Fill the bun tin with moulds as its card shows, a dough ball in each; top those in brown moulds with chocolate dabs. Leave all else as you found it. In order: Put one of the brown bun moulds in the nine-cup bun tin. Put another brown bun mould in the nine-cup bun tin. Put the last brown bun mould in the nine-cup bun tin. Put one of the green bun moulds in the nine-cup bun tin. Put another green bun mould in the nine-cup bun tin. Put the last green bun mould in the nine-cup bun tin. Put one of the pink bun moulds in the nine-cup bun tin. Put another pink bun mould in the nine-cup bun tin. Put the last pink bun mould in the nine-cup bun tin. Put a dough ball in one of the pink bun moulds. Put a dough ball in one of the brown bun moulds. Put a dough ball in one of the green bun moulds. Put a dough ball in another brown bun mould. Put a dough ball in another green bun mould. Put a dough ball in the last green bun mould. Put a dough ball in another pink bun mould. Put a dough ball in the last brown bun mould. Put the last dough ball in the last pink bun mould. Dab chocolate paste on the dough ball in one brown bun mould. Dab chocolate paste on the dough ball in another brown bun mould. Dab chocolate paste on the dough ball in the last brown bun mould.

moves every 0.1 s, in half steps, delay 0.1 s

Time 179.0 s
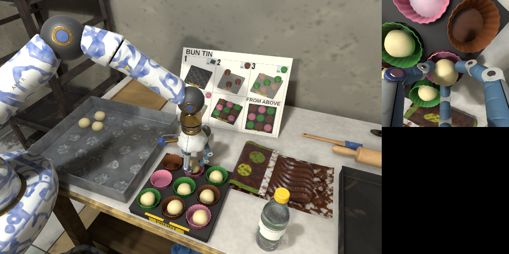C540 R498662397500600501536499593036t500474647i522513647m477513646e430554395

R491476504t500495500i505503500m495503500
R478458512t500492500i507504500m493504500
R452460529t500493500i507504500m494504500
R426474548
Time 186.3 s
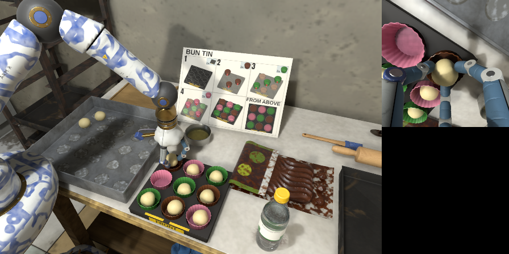C540 R480662404500600500537500593036t500473647i522512647m478513646e419545399

R493476505t500492500i508505500m492504500
R485460512m493504500
R461462532i505503500
R439474554
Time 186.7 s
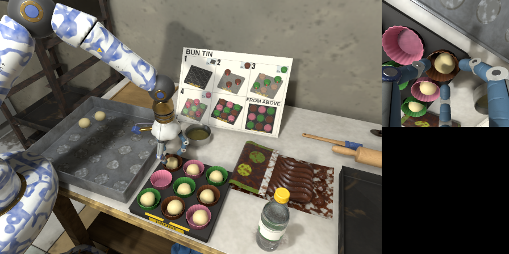C540 R477656406500600500537500593052t500465647i529517647m471517647e416542398

R426486566e440480526
R421496568
R422500570
R422500570
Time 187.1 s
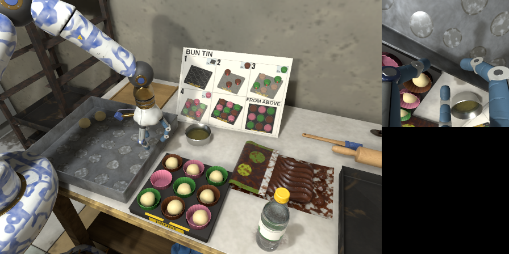C540 R461653420500600500537500593054t500465647i530518647m470517647e403537403

R420500569
R420498569
R423500569e444502521
R420500569
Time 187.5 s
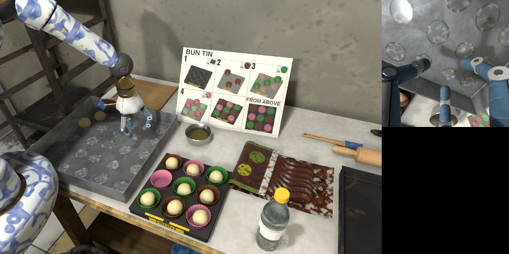C540 R444653435500600500537500593054t500465647i530518647m470517647e392536407

R420500569
R423498569
R423500569
R420500569
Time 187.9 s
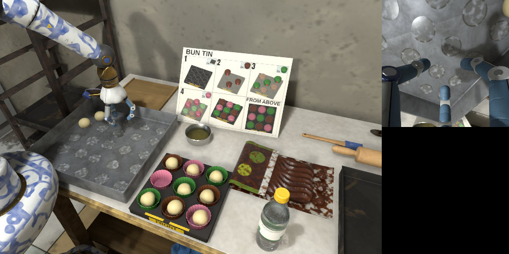C540 R427653450500600500537500593054t500465647i530518647m470517647e380537411

R420500569
R423500569e453520519
R425500565e454522519
R428500562
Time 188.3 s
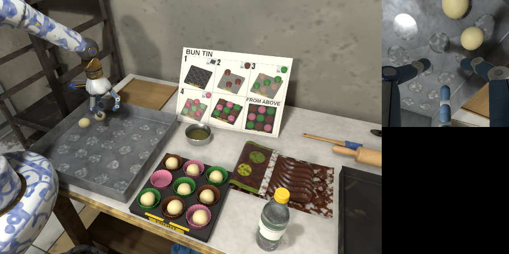C540 R409653465500600499537500593054t500465647i530518647m470517647e370540415

R443500550
R460500534
R480500517
hold
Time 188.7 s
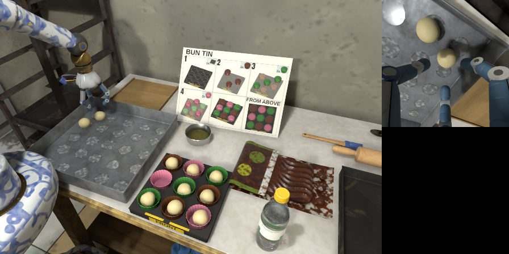C540 R398654475500600499537500593054t500465647i530518647m470517647e363544418

hold
hold
R502524501
R504548502
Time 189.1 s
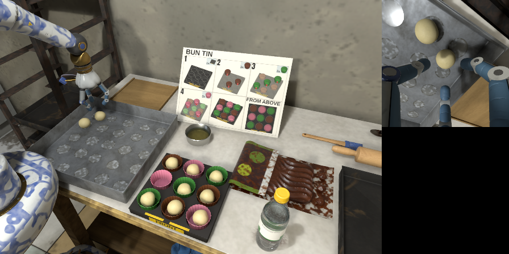C540 R398654475500600500537500593054t500465647i530518647m470517647e363545418

R504558502
R502556501
R502542501
R502526501
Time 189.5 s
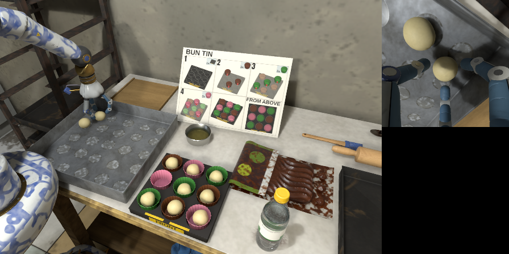C540 R399666475500600499537501593054t500465647i530518647m470517647e365551423

hold
hold
R500500500
hold
Rt500503500i497498500m502499500
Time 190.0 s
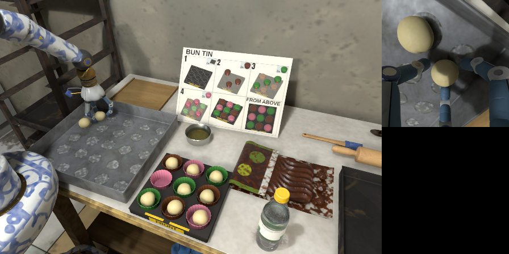C540 R399669476500600500537500593054t500465647i530518647m470517647e365553424

R501500498t500508500i492496500m507496500
R501502498t500501500i498499500m502499500
Rt500501499i498499499m503499499
Rt500504500i497498500m503499500
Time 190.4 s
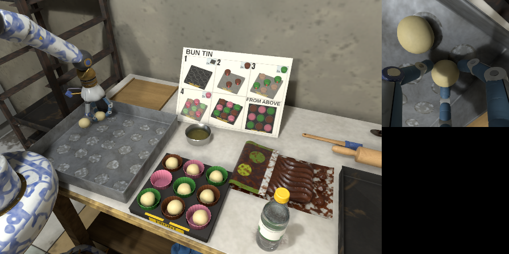C540 R399669475500600500537500593045t500469647i526515647m473515647e365553424

Rt500504500i496497500m504498500
R500496500t500504500
R500486500t500501500i498499500m501499500
R500474500t500502499i498499499m502499499
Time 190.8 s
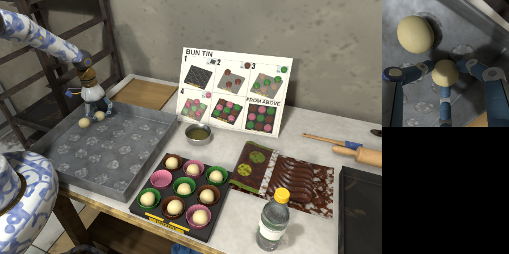C540 R399668476500600500537500593040t500472647i524514647m476514647e365553424

R501454498500502500500e490476484
R504434493t500502500e490466475
R521430472500502500500i498499499e501454467
R540438451500504500500e513450462
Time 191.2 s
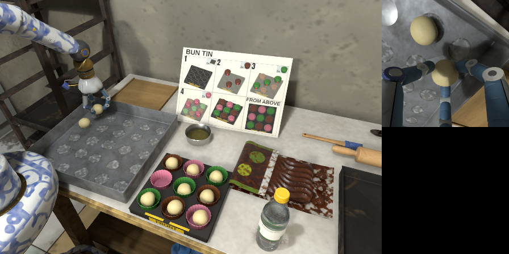C540 R400657474500600500537500593039t500473646i523513647m476514646e364547420

R556464434499504502500e524458465
R566486423499504502500m502499500
R568496418498506499500
R567500417
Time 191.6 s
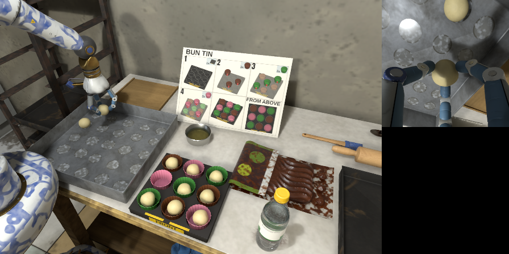C540 R412650459499600501540499591038t500473647i523513646m476514646e369537412

R567500417498504499500i498499500
R568500418498504499500
R568500418498504499500t500502499
R568498418500504500500e539490481
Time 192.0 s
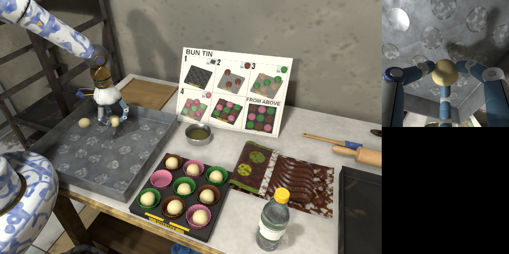C540 R427651441500600500543500590038t500473647i523513647m477514647e378532407

R567498417500504500500i498499499
R566500419498506499500
R568500418
R568500418498504499500
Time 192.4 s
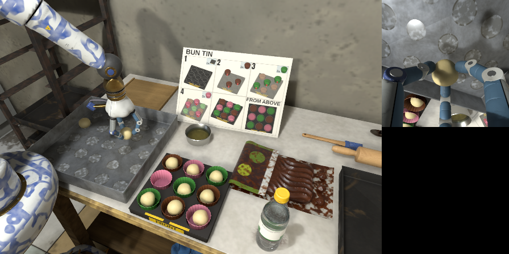C540 R442651423500600501546500589037t500474646i522513646m477514647e387530402

R567500417500504500500
R567498417500506500500
R567498417
R566502419498504499500
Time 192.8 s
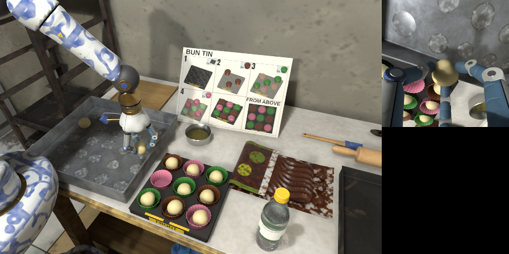C540 R456650405500600501549499587037t500474646i522513646m477514647e398530396

R566508419498504499500e551518488
R562514426498504499500
R546530445498504499500
R526542466
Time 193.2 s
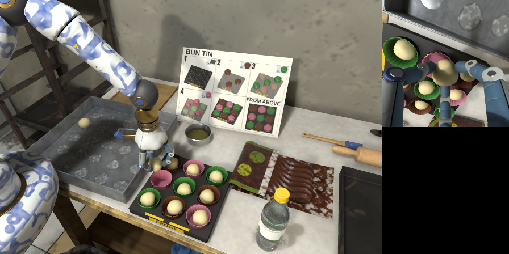C540 R470653389499600500552500586036t500474646i522513646m477514647e410534393

R512542486
R504534496
R500520500
hold
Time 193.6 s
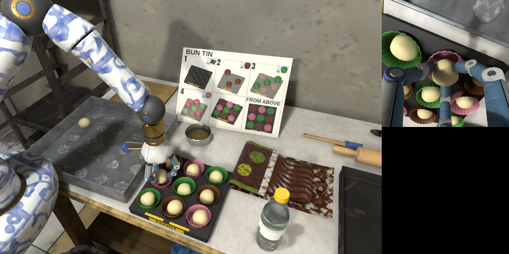C540 R473662386499600500552500585036t500474646i522513646m477514647e417539392

hold
hold
R500498500t500500501i499500500
R500494500t500496500i503502500m498501500
R504474511500502500500t500493500i507504500m494503500
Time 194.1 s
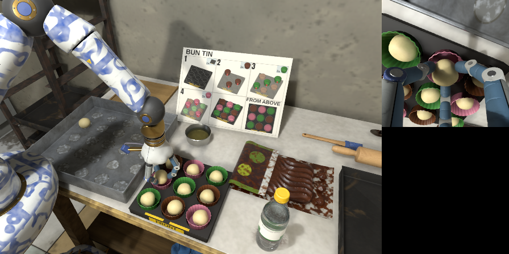C540 R473662386500600500552500585036t500474646i522513646m477514647e418539393

R510456525500504500500t500492500i508504500m493504500
R521462556500514500500
R531480581502522501500
R528492577500522500500i501501500
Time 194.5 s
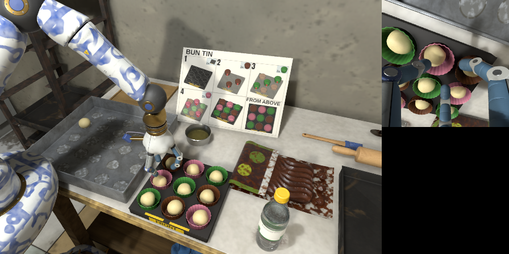C540 R475655392500600500557500582052t500466647i529517646m471517647e414538395

R520498557500516500500e496528534
R510500530501508498500
R504502511
hold
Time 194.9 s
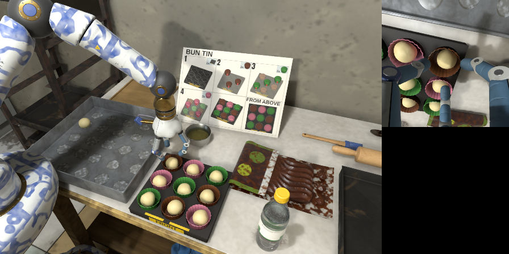C540 R479654405500600500566500575054t500465647i530517646m470518647e414543402

hold
R500502500t500503500i498499500m502498500
R500504500t500509500i493496500m507496500
R501506498t500512500i490494500m510494500
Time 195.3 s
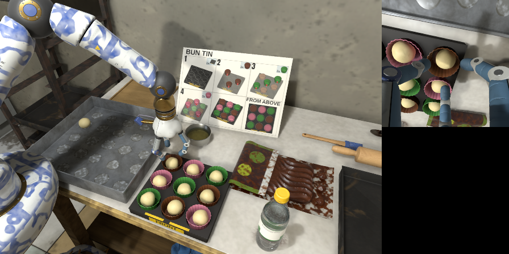C540 R480654405500600500566500575052t500467647i530517646m471517647e414543402

R501506498t500512500i490494500m511494500
R500506500t500513500i490494500m511494500
R500506500t500512500i490494500m511494500
R500506500t500506500i490494500m510494500
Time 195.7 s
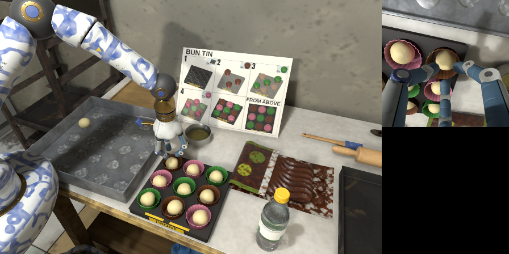C540 R480656405500600500566500575023t500483647i518510647m483510647e414544402

R500506500t500505500i495497500m505497500
R500504500t500501499m502499499
R500506500t500503499i499500499m502499499
R500506500t500501500i498499500
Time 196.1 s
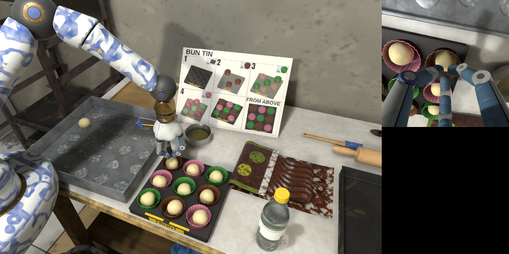C540 R480657405500600500566500575008t500488646i511506647m490506647e415545402

R500506500
R500506500
R500506500
R500506500
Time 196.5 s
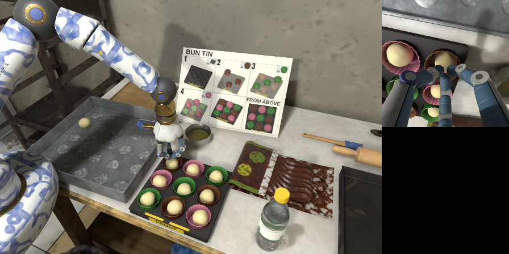C540 R480659405500600500566500575006t500489647i510506647m491505646e415546402

R500506500
R500506500
R500506500
R500504500
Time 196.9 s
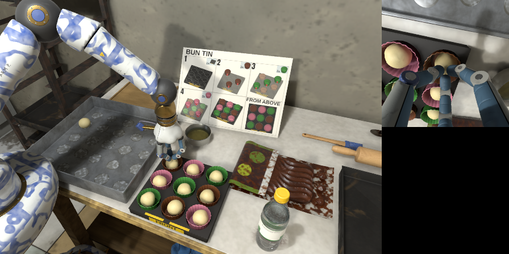C540 R480660405500600500566500575005t500489647i510505647m491505646e416546402

R500506500
R500514500
R500520500
R500520500
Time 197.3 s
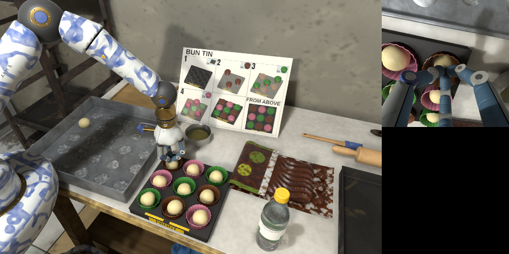C540 R480663405500600500566500575005t500489647i509505647m491505646e417547403

R500518500
R502514501
R501512503m500500501
Rm500501501
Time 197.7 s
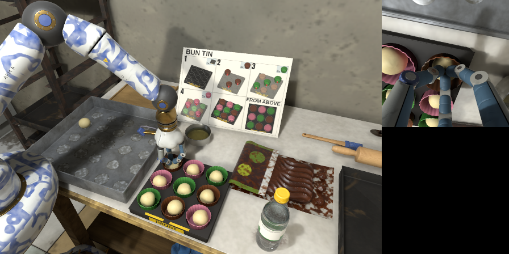C540 R480665405500600500566500575004t500489647i509505646m491505646e418549403

hold
hold
R499482497
R499458488i502502501
R504448462500504500500
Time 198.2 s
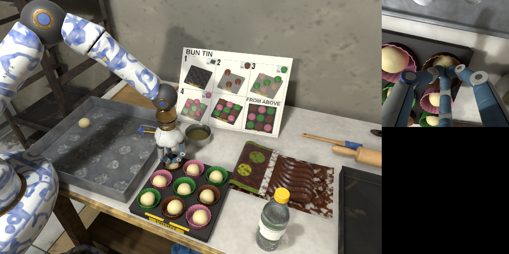C540 R480663404500600500566500575005t500489647i509505647m491505647e418548403

R506448431i501500500
R508468410501506503500i500499500e508474462
R509490397499506502500e521486463
R509498393499506502500e527492460
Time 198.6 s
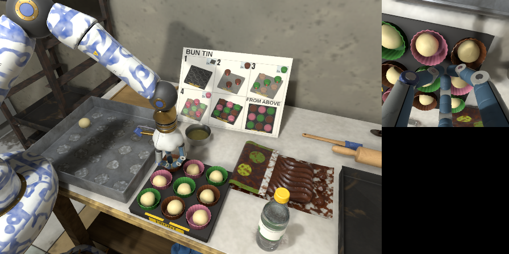C540 R481654388500600501569499572006t500489647i510505647m491506647e417541396

R509502393500506500500
R509510397500506500500
R508520408497506501500
R506532440
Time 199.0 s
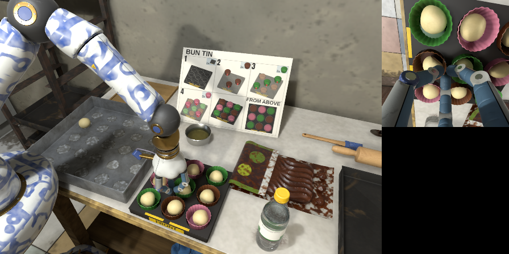C540 R483656366500600501572500569005t500489647i509505647m491506647e424540386

R502540474
R504536493
R504526500
R505522503
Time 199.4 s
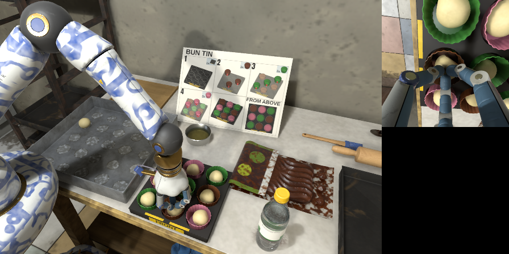C540 R484663360499600500573501569005t500489647i510505647m491506647e430544382

R503520504i499501500
R501516503m499500500
R501514503i499503500
Ri500503501
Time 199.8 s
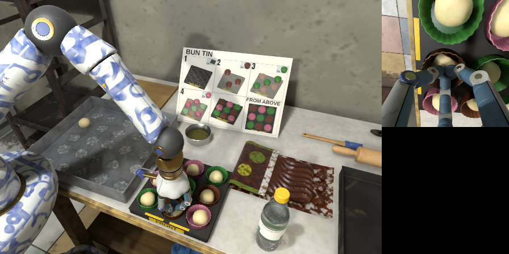C540 R485666360499600500573500569003t500489647i509503646m492504646e431546383

Ri500504501m497502501
Rm497502502
Rt500501499m496503502
Ri500504501
R501498503m496503503
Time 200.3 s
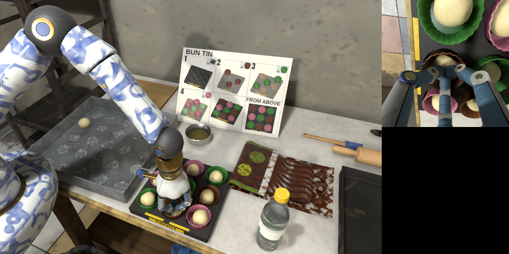C540 R485666360500600500573500569004t500489646i509505646m492504645e431546383

R503480504i500504502
R514458507502504501500m497503502
R535442515500514500500i500501501e488494514
R557450524500520500500i500498499m501499499e501514521
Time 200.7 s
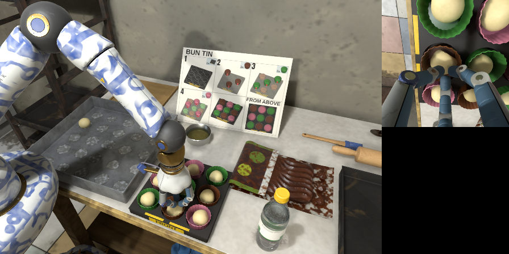C540 R487660361500600500575500567008t500490646i509508648m489507648e430544383

R574474535500524500500t500500501i500497499m502498499
R581498534500526500500
R575520533501522498500
R557532524501516498500
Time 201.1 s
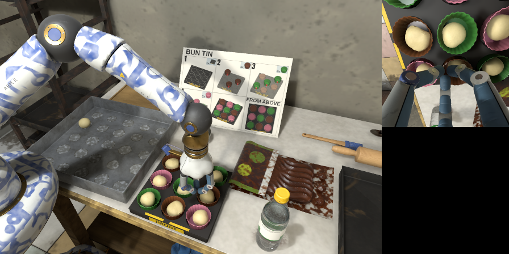C540 R503655368499600500585501552006t500490647i509506647m490506647e433551386

R531536514501508498500
R511534505
R500528504
R496524503
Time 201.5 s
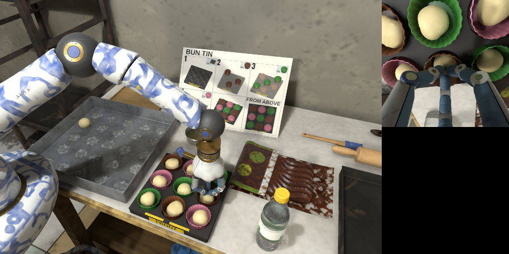C540 R509663371500600500588500548005t500490647i509506647m490505647e439561387

R499520502
R499518502
R497516501t500499500m501500500
R497514501
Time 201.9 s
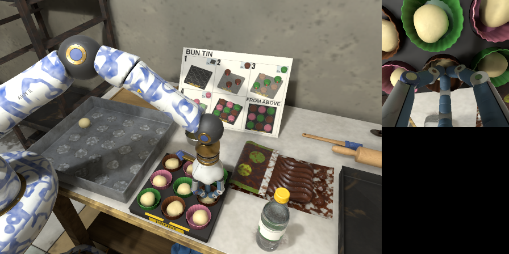C540 R509666371500600500588500548004t500490647i508505646m490505647e440562387

Rt500499500
Rt500499500
Ri503501501
Rm501501499
R498498504t500493500i509504501m496504499
R497478505t500486500i516508501m489508499
R488456519500502500500t500478500i522512501m483511500
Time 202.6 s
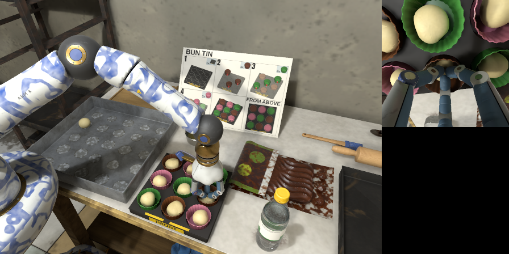C540 R509665371500600501588500548006t500488646i508505645m490505646e440562387

R476442539500508500500t500485500i515509500m486508500e462462530
R462452562498512499500t500494500i505504500m493503501
R454476578498512499500t500501500i499500500
R449494584500512500500
